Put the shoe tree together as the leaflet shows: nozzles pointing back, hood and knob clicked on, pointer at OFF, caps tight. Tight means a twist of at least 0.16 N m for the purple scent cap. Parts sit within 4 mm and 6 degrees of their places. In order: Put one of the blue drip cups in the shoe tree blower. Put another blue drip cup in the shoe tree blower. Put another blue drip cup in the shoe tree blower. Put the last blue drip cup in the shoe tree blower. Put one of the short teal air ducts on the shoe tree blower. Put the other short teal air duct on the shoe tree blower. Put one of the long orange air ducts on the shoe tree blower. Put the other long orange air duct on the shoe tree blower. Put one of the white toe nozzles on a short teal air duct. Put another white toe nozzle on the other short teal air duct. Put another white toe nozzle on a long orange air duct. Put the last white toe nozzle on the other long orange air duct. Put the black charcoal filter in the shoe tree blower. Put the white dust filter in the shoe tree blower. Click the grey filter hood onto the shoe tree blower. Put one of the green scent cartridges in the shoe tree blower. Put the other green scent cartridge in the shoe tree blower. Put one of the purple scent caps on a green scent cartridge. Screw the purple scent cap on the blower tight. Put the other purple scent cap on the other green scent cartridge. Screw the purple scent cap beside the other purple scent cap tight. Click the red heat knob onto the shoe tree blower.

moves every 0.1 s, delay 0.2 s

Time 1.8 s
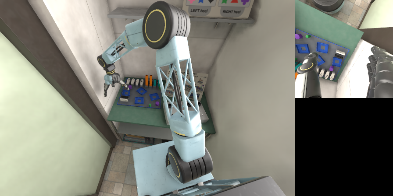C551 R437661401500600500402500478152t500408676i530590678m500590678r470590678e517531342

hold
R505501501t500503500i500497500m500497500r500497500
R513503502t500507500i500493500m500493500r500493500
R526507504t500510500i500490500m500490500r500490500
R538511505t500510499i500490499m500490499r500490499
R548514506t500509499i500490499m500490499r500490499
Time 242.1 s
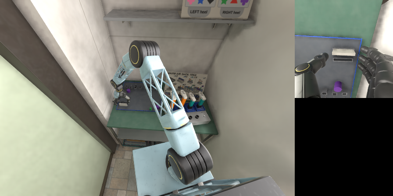C551 R438721414498600500400498506092t500441676i530557678m500556678r470557678e498565366

R500512500
R499510500
R499506500
R500503500
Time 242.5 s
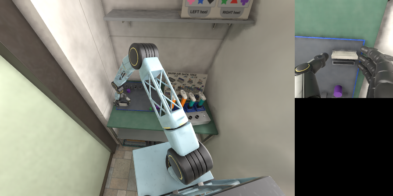C551 R438726414498600500400498506092t500441676i530557678m500556678r470557678e497568367

hold
hold
hold
Rt500508500m500489500
hold
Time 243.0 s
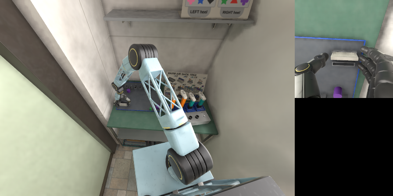C551 R438727414498600500400498506092t500441676i530557678m500556678r470557678e497569368

Rt500507500
Rm500492500
Rm500488499
Rt500503500m500487499
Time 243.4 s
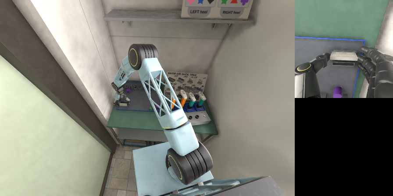C551 R438727414498600500400498506077t500448676i530557678m500549679r470557678e497569368

Rt500504500m500486499
Rt500506500
Rt500507499m500487498
Rt500508499
Rt500509499
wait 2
R501489500
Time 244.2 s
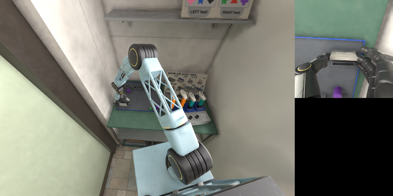C551 R438727414498600500400498506075t500449676i530557678m500548679r470557678e497569368

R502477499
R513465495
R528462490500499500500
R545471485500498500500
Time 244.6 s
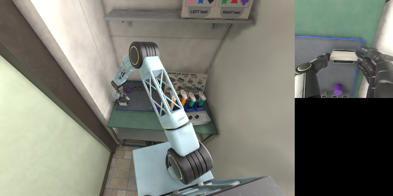C551 R440720414498600500400498506075t500449676i530557678m500548678r470557678e500563365

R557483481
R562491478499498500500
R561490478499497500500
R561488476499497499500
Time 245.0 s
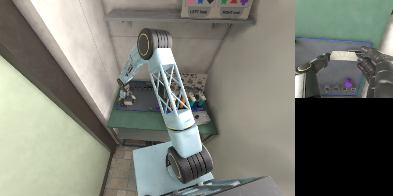C551 R460711406498600500400498503075t500449676i530557678m500548678r470557678e513549360

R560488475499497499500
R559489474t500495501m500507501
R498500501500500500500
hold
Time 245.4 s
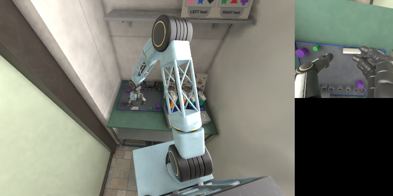C551 R484706396498600500400498499058t500455675i530557678m500536677r470557678e527538353

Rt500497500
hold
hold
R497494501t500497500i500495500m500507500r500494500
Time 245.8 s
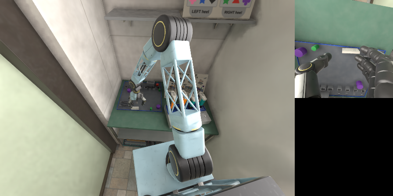C551 R478707399498600500400498500071t500450676i530557678m500544678r470557678e523541355

R491490501t500494500i500498500m500511500r500498500
R484495504t500491500i500502500m500513500r500503500
R475510508t500490500i500507500m500511500r500507500
R474527510500499500500
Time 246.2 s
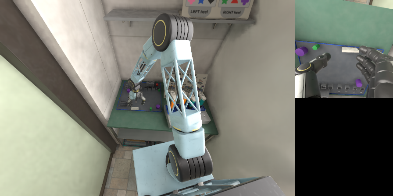C551 R475705400498600500400498500085t500445676i530555678m500554678r470555678e522540355

R483533507
R494529503500499500500
R497521502
R499511500
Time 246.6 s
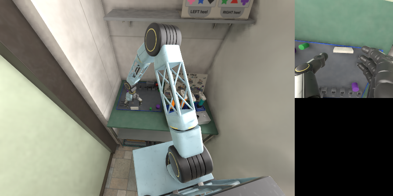C551 R468715403498600500400498499098t500438676i530560679m500560678r470560678e517547360

hold
hold
hold
hold
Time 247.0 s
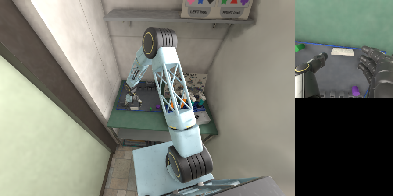C551 R468719403498600500400498499099t500438676i530561678m500560678r470560678e514551362

hold
R502505500
R503510500
R503514500
R501515500
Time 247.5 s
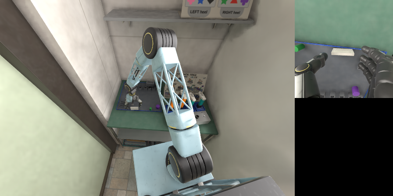C551 R468721403498600500400498499099t500438676i530561678m500560678r470560678e514552363

R501514499
R501513500
R501508500501501500500
hold
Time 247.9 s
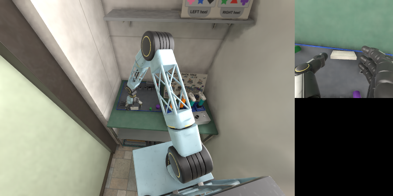C551 R469726403498600500400498499099t500438676i530561678m500560678r470560678e512556365

R500499500
hold
hold
Rt500511500m500486500
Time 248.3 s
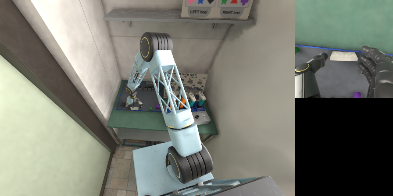C551 R469727403498600501400498499099t500438676i530561678m500560678r470560678e511556365

hold
Rm500487500
hold
Rt500504500m500495500
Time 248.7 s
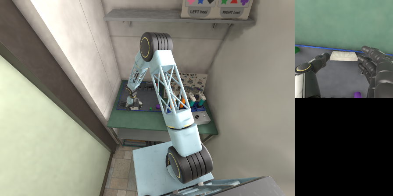C551 R469727403498600501400498499078t500447676i530561678m500548678r470560678e511556365

Rt500508499m500493500
Rt500510498m500491499
Rt500511498m500489499
Rt500511498m500487499
Rt500511498
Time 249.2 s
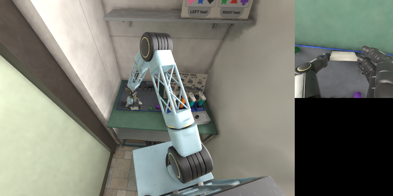C551 R469727403498600501400498499075t500450675i530561678m500548678r470560678e511556365

hold
hold
hold
hold
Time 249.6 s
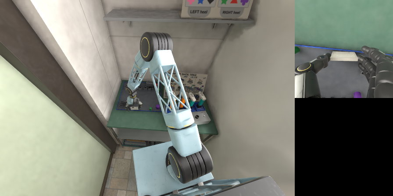C551 R469727403498600501400498499075t500451675i530561678m500549679r470560678e511556365

R499501500
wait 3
R500490500
R501479499
R509467496500499500500
R521464491
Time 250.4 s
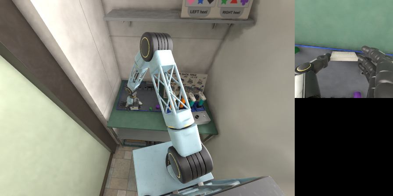C551 R469725403498600501400498499075t500451675i530561678m500549679r470560678e513554363

R539469485499499500500
R552478479499498500500
R559484477
R559486477499498500500
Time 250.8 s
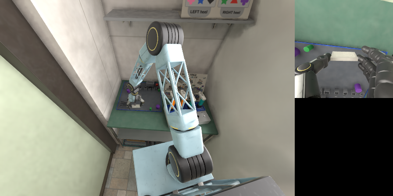C551 R479712398498600500400498498075t500451675i530561678m500549679r470560678e524542356

R559487476
R560488476499498500500
R560489478
R561490480499499500500
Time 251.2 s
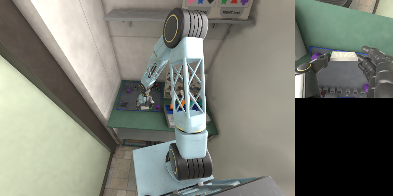C551 R503706389497600500400498495075t500451675i530561678m500549679r470560678e540532349

R561490481499499500500
R561489481499498500500e531485477
R558488480e524485474
R554488480499499499500e519485474
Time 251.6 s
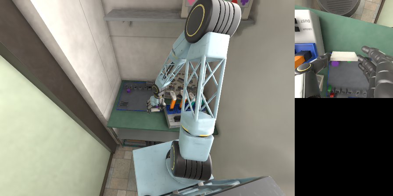C551 R527702380497600500400497493075t500451675i530561678m500549679r470560678e555526340

R556489479499499499500e516487474
R559489477499498499500e513487474
R560490475500498500500e512488475
R560490474e510489477
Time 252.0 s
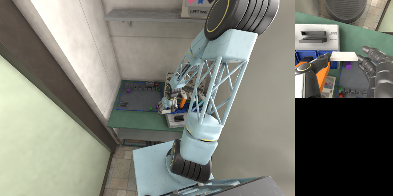C551 R550698372497600499400497491075t500451675i530561678m500549679r470560678e563520329

R550503479499499500500e513499493
R535521486499498499500
R519530494
R508525499
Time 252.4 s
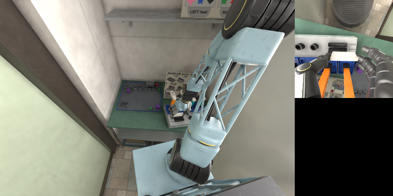C551 R570695364496600499401496489075t500451675i530561678m500549679r470560678e568518324

R501514500
R499506500
hold
hold
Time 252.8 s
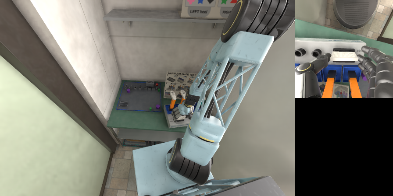C551 R575705362497600499401496488075t500451675i530561678m500549679r470560678e573525333

hold
hold
R500501500
R499504500
R499506500
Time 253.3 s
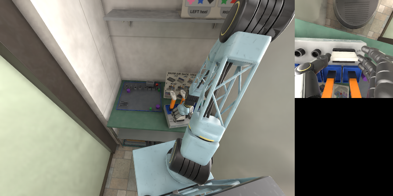C551 R575705362497600499401497488075t500451675i530561678m500549679r470560678e572525333

R500506500
R500505499
R500505500
R500506500
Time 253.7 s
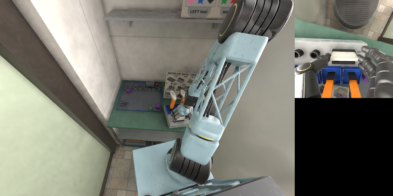C551 R575708362497600499401497488075t500451675i530561678m500549679r470560678e573526335

R500506500
R500506499
R500506500
R500506500
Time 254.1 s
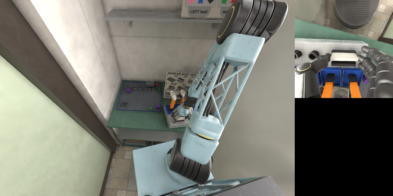C551 R575710362497600499401497488075t500451675i530561678m500549679r470560678e574528338

R500506500
R501504500
hold
R500502500
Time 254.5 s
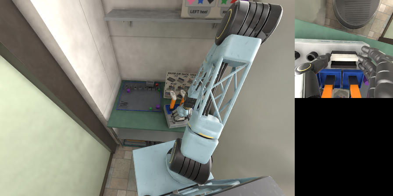C551 R575712362497600499401497488074t500451675i530561678m500549679r470560678e574529339

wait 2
Rt500499501m500497500
Rm500499500
Rt500500499m500500501
R500501500t500500499i500501500m500501500r500501500
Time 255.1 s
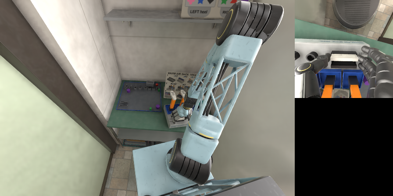C551 R575712362497600499401496488077t500450675i530561678m500550679r470560678e575530339

Ri500502500r500502500
Rt500499500
Rt500497500i500504500m500502500r500504500
R500497500i500502500m500503500r500502500
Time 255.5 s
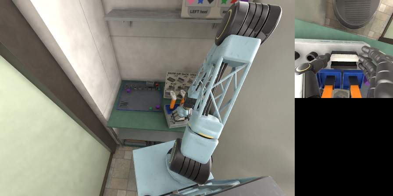C551 R575712362497600499401497488079t500449674i530562679m500551679r470562678e574530340

R500491500i500501500m500502500r500501500
R500487500t500495501i500499500m500504500r500499500
R499486499t500494501m500503499r500498499
R499489499t500495501i500498499
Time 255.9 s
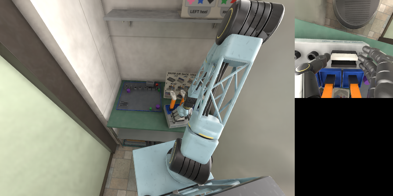C551 R575710362497600499401497488084t500446675i530564679m500554679r470563678e573528337

Ri500497500r500498500
Ri500497500r500498501
Ri500497500r500497500
Rr500497500
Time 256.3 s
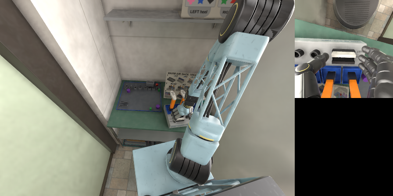C551 R575707362497600499401497488091t500442676i530561678m500556678r470561678e573525334

R500498500i500499500m500498500r500499500
R500488500t500503500i500496500m500495500r500497500
R501475500t500507500i500493500m500491500r500493500
R500459501t500510500i500490500m500489500r500490500
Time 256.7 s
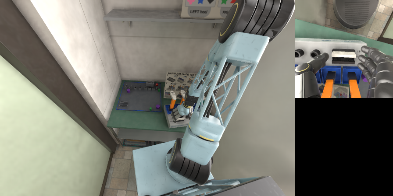C551 R575705361497600499401497488089t500442676i530559678m500554678r470558678e572524332

R500448502t500510500i500489500m500490500r500489500
R499442502500501500500t500505500i500489500m500495500r500489500
R499441501500502500500t500504500i500495500m500497500r500495500
R496440507499506501500t500505500i500495500m500498500r500495500
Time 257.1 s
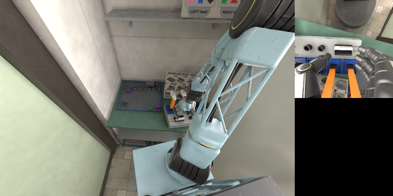C551 R575689362497600499401497488070t500451676i530548678m500544678r470548678e568516319

R493439516499510501500i500499500m500497500r500499500
R486447530499515500500t500500501m500499500
R479461541499519500500t500501500i500499500
R474479552499522501500t500501500r500499500
